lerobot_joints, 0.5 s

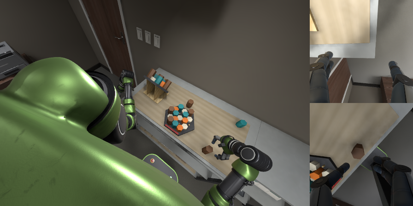R joints 2 -9 135 29 -96 147, 403 -172 169, -4 4 -100, -73 -68 0, 55, tips 0 -37 145, 12 36 147, -12 36 147. L joints 45 17 89 -37 -114 -64, 389 622 87, 15 19 -97, -98 18 -11, 126, tips 0 75 145, 12 -74 147, -12 -74 147. Torso joints 717. Base. Camera 88 46 849, 43 34 -84, 62 -78 0
{"right_j1.pos": 2.0, "right_j2.pos": -9.1, "right_j3.pos": 134.9, "right_j4.pos": 29.3, "right_j5.pos": -95.8, "right_j6.pos": 146.9, "right_grip.pos": 44, "right_thumb_x.pos": 0.0, "right_thumb_y.pos": -36.7, "right_thumb_z.pos": 145.4, "right_index_x.pos": 11.5, "right_index_y.pos": 35.6, "right_index_z.pos": 146.8, "right_middle_x.pos": -11.5, "right_middle_y.pos": 35.7, "right_middle_z.pos": 146.5, "left_j1.pos": 45.2, "left_j2.pos": 17.4, "left_j3.pos": 89.1, "left_j4.pos": -36.8, "left_j5.pos": -113.9, "left_j6.pos": -63.6, "left_grip.pos": 100, "left_thumb_x.pos": 0.0, "left_thumb_y.pos": 75.2, "left_thumb_z.pos": 145.4, "left_index_x.pos": 11.5, "left_index_y.pos": -74.1, "left_index_z.pos": 146.5, "left_middle_x.pos": -11.5, "left_middle_y.pos": -74.1, "left_middle_z.pos": 146.5, "t1.pos": 716.9, "forward.pos": 0.0, "left.pos": 0.0, "turn_left.pos": 0.0}

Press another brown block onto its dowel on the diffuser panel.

{"right_j1.pos": 1.3, "right_j2.pos": -9.6, "right_j3.pos": 130.8, "right_j4.pos": 32.2, "right_j5.pos": -94.6, "right_j6.pos": 136.8, "right_grip.pos": 44, "right_thumb_x.pos": 0.0, "right_thumb_y.pos": -37.0, "right_thumb_z.pos": 145.5, "right_index_x.pos": 11.5, "right_index_y.pos": 36.0, "right_index_z.pos": 146.9, "right_middle_x.pos": -11.5, "right_middle_y.pos": 36.1, "right_middle_z.pos": 146.6, "left_j1.pos": 45.1, "left_j2.pos": 17.4, "left_j3.pos": 89.1, "left_j4.pos": -36.8, "left_j5.pos": -113.9, "left_j6.pos": -63.6, "left_grip.pos": 100, "left_thumb_x.pos": 0.0, "left_thumb_y.pos": 75.2, "left_thumb_z.pos": 145.4, "left_index_x.pos": 11.5, "left_index_y.pos": -74.1, "left_index_z.pos": 146.5, "left_middle_x.pos": -11.5, "left_middle_y.pos": -74.1, "left_middle_z.pos": 146.5, "t1.pos": 716.9, "forward.pos": -0.1, "left.pos": -0.4, "turn_left.pos": 0.0}
